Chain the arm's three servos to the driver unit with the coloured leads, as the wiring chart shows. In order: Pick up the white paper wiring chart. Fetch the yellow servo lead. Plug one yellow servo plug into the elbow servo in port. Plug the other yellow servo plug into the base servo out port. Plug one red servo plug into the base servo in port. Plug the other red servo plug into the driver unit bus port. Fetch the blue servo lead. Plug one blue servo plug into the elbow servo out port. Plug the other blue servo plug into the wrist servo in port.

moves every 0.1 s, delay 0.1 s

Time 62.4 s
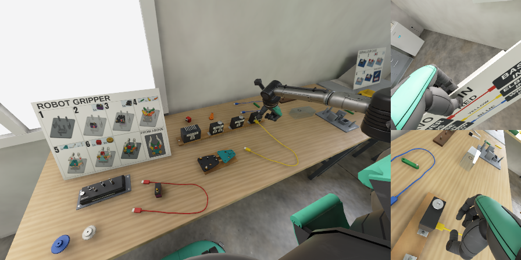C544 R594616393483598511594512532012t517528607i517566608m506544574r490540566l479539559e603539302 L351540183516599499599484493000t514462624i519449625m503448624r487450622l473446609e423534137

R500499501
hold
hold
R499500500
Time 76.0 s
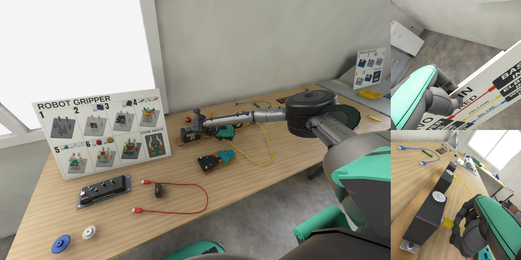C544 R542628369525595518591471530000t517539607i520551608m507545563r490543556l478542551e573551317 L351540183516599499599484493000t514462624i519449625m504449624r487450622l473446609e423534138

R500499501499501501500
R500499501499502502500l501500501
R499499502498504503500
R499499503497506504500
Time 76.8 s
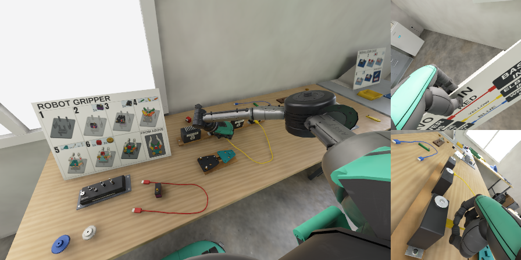C544 R541628371521597512594477524000t517538607i520551608m507545563r490543557l478542552e571551318 L351540183516599499599484493000t514462624i519449625m504449624r487450622l473446609e423534138

Rt501507496i500494496
R498499504i500493496r499500499l500500499
Rt502508495i501492495
Rt502509495i502491495m500500499
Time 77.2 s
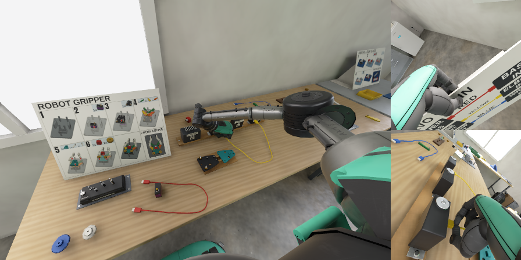C544 R541628371521597512594477523000t516539607i519552608m507545563r490543557l478542551e571552318 L351540183516599499599484493000t514462624i519449625m504449624r487450622l473446609e423535138

Rt502510494i502490494
R499500502i502490493
R501500498
R502500496t503511494
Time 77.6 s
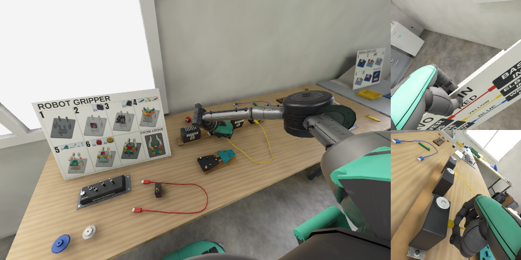C544 R541628371520597512594477524000t516539607i520552608m507545563r489543556l478542551e571552318 L351540183516599499599484493000t514462624i519449625m504449624r487450622l473446609e423535138

R503500494
R503500493t502508496i501492496
Rt501505497i500494497
hold
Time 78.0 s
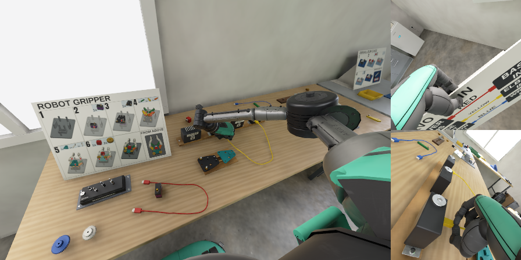C544 R542628369520597512594477524000t517539607i520552608m507545562r489543556l478542551e573551317 L351540183516599499599484493000t514462624i519449625m504449624r487450622l473446609e424534137

Rm500500501
Rl500500501
R500500501
R500500502
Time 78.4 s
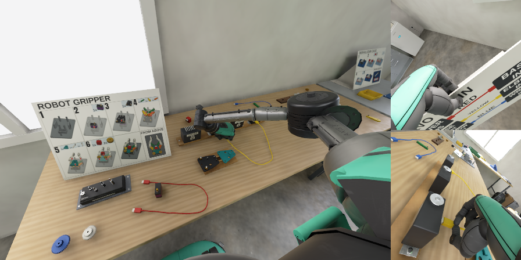C544 R542628369520597512594477524000t516538607i519551608m507545563r489543556l478542551e573551317 L351540183516599499599484493000t514462624i519449625m504449624r487450622l473446609e424534137

R500500504l501500500
R499500505500499500500
R498500505
R498500505
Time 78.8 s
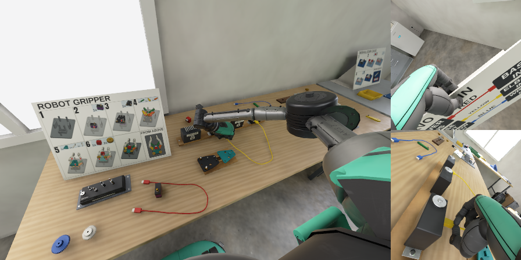C544 R541628370520597512594477524000t516538607i519551608m507545563r489543556l478542551e572552317 L351540183516599499599484493000t514462624i519449625m504449624r487450622l473446609e423534138

R498500504
R499500504501500500500
Rt502507496i501494496
R499500504t502508496i501493496
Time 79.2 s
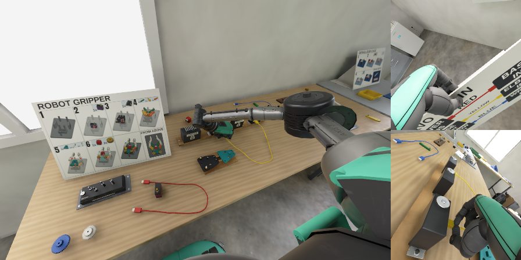C544 R541628371521597513594477524000t516538607i519551608m507545563r489543556l478542551e571552318 L351540183516599499599484493000t514462624i519449625m504449624r487450622l473446609e423534138

Rt502509495i502492495
Ri502491494
Rt502510494i502490494m500500499
R500499502t502511493i502490493
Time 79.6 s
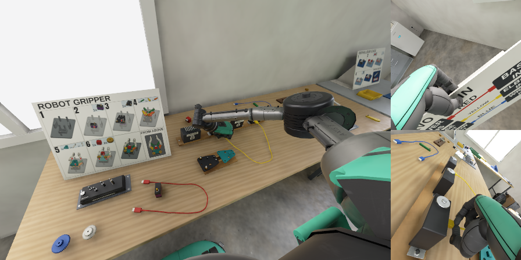C544 R541628372521597513594477524000t516539607i519551608m507545563r489543556l478542551e571552318 L351540183516599499599484493000t514462624i519449625m504449624r487450622l473446609e423535138

R502499499e502496500
R503500496e504496500
R504500494t502511494
R504501493t502509495i501491495
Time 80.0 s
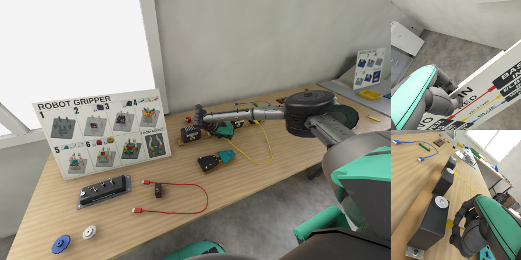C544 R542628370520597513594477524000t517539607i520551608m507545562r489543556l478542551e573551317 L351540183516599499599484493000t514462624i519449625m504449624r487450622l473446609e424535137

Rt502506496i501494496r500501499 Lt503482494m500503498
Rt501505497i500495497
Rm500500501r501500500
Rt501506497
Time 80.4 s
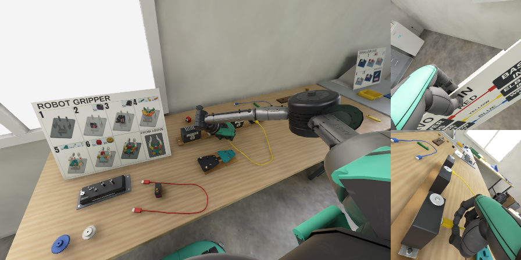C544 R542628369520597513594477524000t517538607i520551608m507545562r490543556l478542551e574551317 L351540183516599499599484493000t514462624i519449625m504449624r487450622l473446609e423534138

Rr500500501
hold
R499499501500500501500
R498498503499500502500
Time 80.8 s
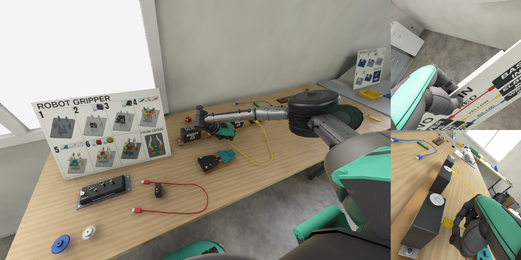C544 R542628369520597513594477524000t516538607i519551608m507545563r490543557l478542551e574551317 L351540183516599499599484493000t514462625i519449625m504449624r487450621l473446609e423534138

R497497504499499502500
R497497504500499502500
R497498504
R498499505
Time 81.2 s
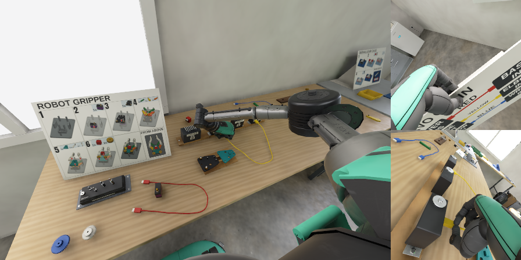C544 R541627370518598512595479525000t516538607i519551608m507545563r490543557l478542551e574550317 L351540183516599499599484493000t514462625i519449625m504449624r487450621l473446609e423534137

R498500505
Ri501494497
R498499503t502507496i501493496r500500499
Rt502508495
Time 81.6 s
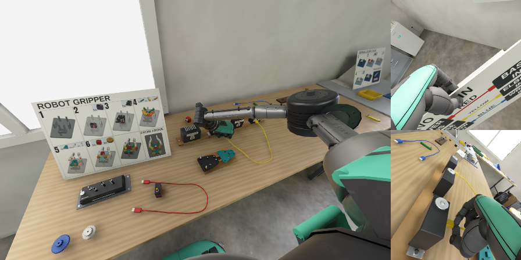C544 R541627371518598512595480525000t516538607i519551608m507545563r490543557l478542551e573551318 L351540183516599499599484493000t514462625i519449625m504449624r487450621l473446609e423534138

R498500503t502509495i502492495
Rt502510494i502491494
R498500504t503514492i503487491
R497499505t504519487i504483487
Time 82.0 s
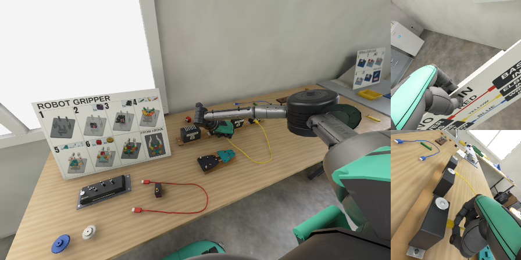C544 R541627371518598513595480525000t516539607i519551608m507545563r490543556l478542551e572551318 L351540183516599499599484493000t514462625i519449625m504449624r487450621l473446609e423534138

R496499506
R496499507t504519487i504482487
hold
R495499507
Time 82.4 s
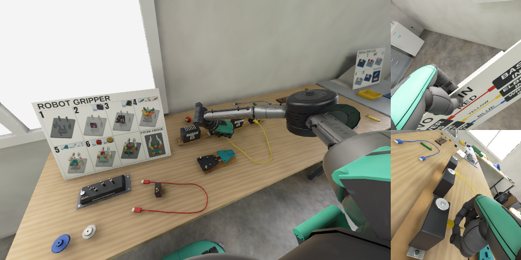C544 R540627372518598512595480525000t516540607i519552608m507545563r490543556l478542551e572551318 L351540183516599499599484493000t514462625i519449625m504449624r487450621l473446609e423534138

Rm500500499
Ri504482486
R495499508
hold
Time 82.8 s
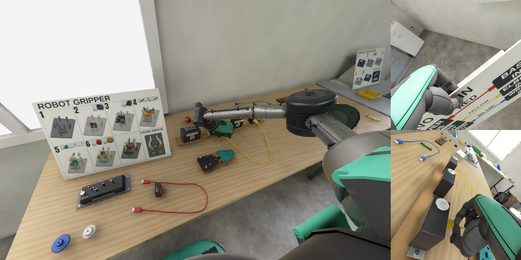C544 R540627372518598512595480525000t516540607i519552608m507545562r490543556l478542551e572551318 L351540183515599499599485493000t514462625i519449625m504449624r487450621l473446609e423534138

hold
hold
R494500508
hold
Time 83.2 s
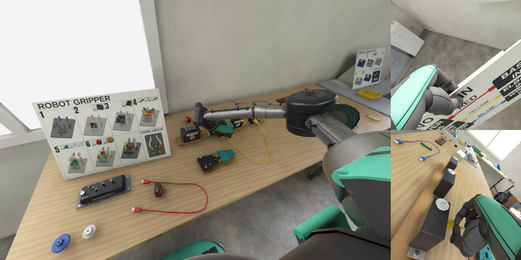C544 R540627372518598512595480525000t516540607i519552608m507545562r490543556l478542551e572551318 L351540183515599499599485493000t514462625i519449625m504449624r487450621l473446609e423535138

R494499508
hold
hold
R499501501t504517488i504483487
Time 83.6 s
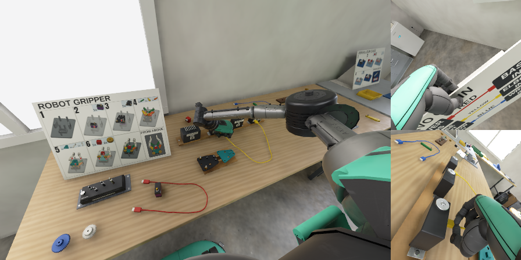C544 R540627372518598512595480525000t516540607i519552608m507545562r490543556l478542551e572551318 L351540183515599499599485493000t514462625i519449625m504449624r487450621l473446609e423535138

R500500499t504515490i504484489
R501500496t503514490i503486490 Lt502482493m500502499r500501499
R503500494t503513491i503487491
R503500494t503512492i503488492
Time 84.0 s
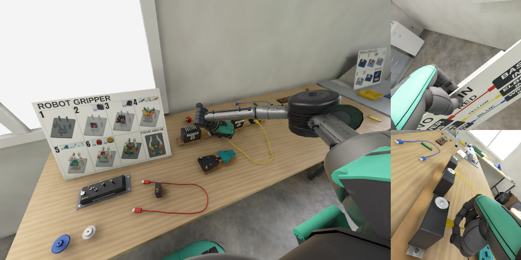C544 R541627370517598513595480525000t516539607i519551608m507545562r490543556l478542551e575551317 L351540183516599499598484493000t514462624i519449625m504449624r487450621l473446609e424534137

Rt502509495i502491495l500500499
Rt502506496i501494496
hold
Rt502506496
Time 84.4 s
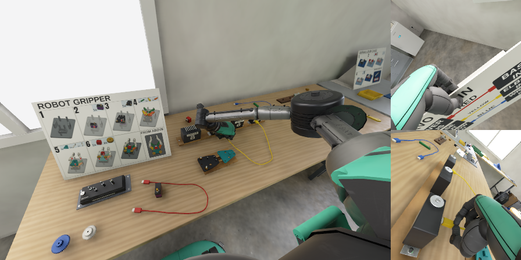C544 R542627369517598513595480525000t516539607i519551608m507545562r490543556l478542550e575551317 L351540183516599499599484493000t514462624i519449625m504448624r487449621l473446609e423534138

Rt502506497m500500501l500500501
R500500500i501494497
R499500502500501499500
R499501503501502498500
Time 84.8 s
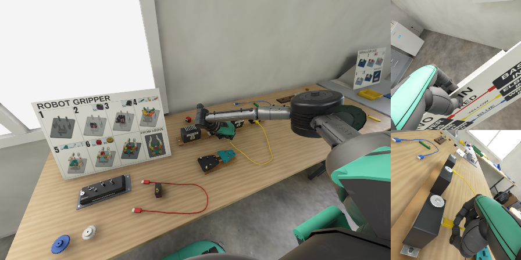C544 R542627369518598513595480525000t516538607i519551608m507545563r490543556l478542551e574551317 L351540183516599499599484493000t514462624i519449625m504448624r487449621l473446609e423534138

R498501504501502498500l501500500
R499501504
R499500504
R499500504
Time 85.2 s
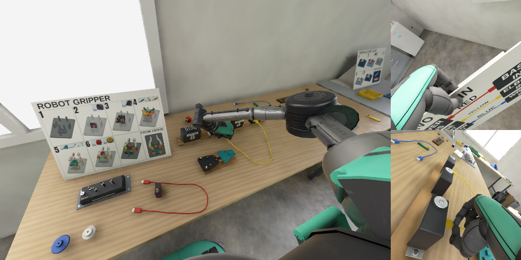C544 R541628371520597513595477523000t516538607i519551608m507545563r490543556l478542551e572552317 L351540183516599499599484493000t514462624i519449625m504448624r487449621l473446609e424534137

R498500504
Rt502507496i501494496
R499499503t502508495i501493495
Rt502509495i502492495
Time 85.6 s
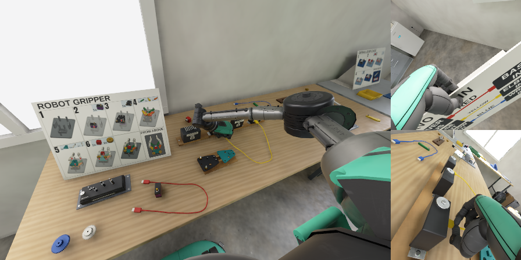C544 R541628371520597513595477523000t516538607i519551608m507545563r490543556l478542551e571552318 L351540183516599499599484493000t514462624i519449625m504448624r487449621l473446609e423534138

Rt502510494i502491494
Rt502511494i502490494
R498499504t503516490i503486490
R497499505t504519487i504483487
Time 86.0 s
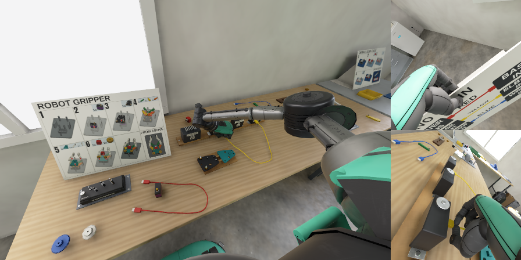C544 R541628372520597513595477523000t516539607i519551608m507545563r490543556l478542551e571552318 L351540183516599499599484493000t514462624i519449625m504448624r487449621l473446609e423534138

R497499506i504482486
R496499506t504519486 Lt501482493r500501500
R497500506
R497500506t504519487
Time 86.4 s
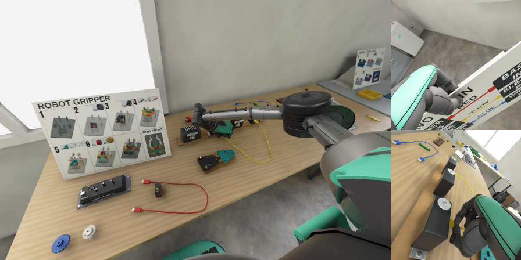C544 R540628372520597513595477523000t516539607i519551608m507545563r490543556l478542551e570552318 L351540183516599499599484493000t514461624i519449625m504448624r487449622l473446609e423534138

R497499507501500500500
hold
R497499506
R497499506
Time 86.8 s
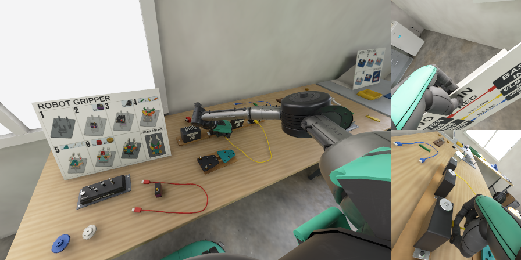C544 R540628373520597514595477523000t516540607i519551608m507545563r490543556l478542551e570552318 L351540183516599499599484493000t514461624i519449625m504448624r487449622l473446609e423534138

R497499506
R496499506
R496500507
hold
